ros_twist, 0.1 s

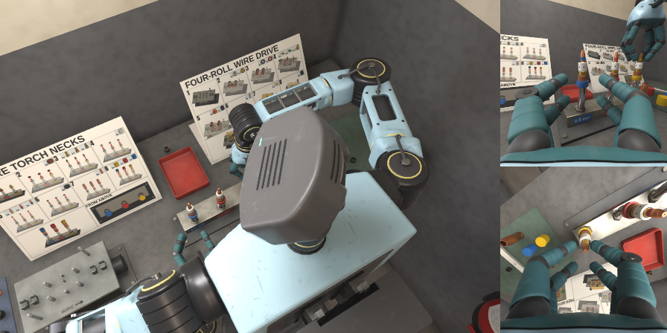R 370 -66 177, 0 0 -100, 46 89 0, 18, tips 18 -17 131, 19 17 131, -19 17 131, -19 -17 131. L 290 151 120, 90 -38 22, -39 -92 0, 42, tips 19 29 131, 19 -30 132, -19 -29 131, -19 29 131. Base. Camera -88 165 1079, 45 -23 -86, -49 -87 -2

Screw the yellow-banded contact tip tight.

right_twist: {linear: {x: 0.000, y: 0.000, z: 0.000}, angular: {x: 0.00, y: 0.00, z: 0.00}}
right_gripper: {position: 0.009}
right_thumb: {thumb_x: 0.000, thumb_y: 0.025, thumb_z: 0.000}
right_index: {index_x: 0.000, index_y: -0.025, index_z: 0.000}
right_middle: {middle_x: 0.000, middle_y: -0.025, middle_z: 0.000}
right_ring: {ring_x: 0.000, ring_y: 0.029, ring_z: 0.000}
left_twist: {linear: {x: 0.000, y: 0.000, z: 0.000}, angular: {x: 0.00, y: 0.00, z: 0.00}}
left_gripper: {position: 0.042}
left_thumb: {thumb_x: 0.000, thumb_y: 0.000, thumb_z: 0.000}
left_index: {index_x: 0.000, index_y: 0.000, index_z: 0.000}
left_middle: {middle_x: 0.000, middle_y: 0.000, middle_z: 0.000}
left_ring: {ring_x: 0.000, ring_y: 0.000, ring_z: 0.000}
cmd_vel: {linear: {x: 0.000, y: 0.000}, angular: {z: 0.00}}
